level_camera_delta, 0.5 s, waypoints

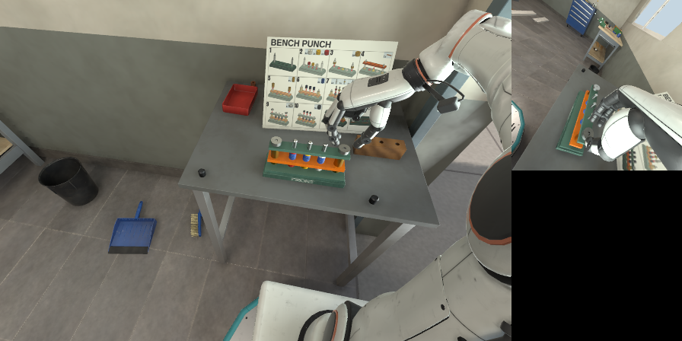R 245 439 461, 1 100 2, -93 1 37, 33, tips 22 39 177, 33 94 178, 9 94 178, -14 57 94, -30 56 85. Base. Camera 597, 0 78 63, 100 0 0

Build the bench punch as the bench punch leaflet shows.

R501517499498479501500t500500500i501500501m500501500r500500500l500500500 B500500500
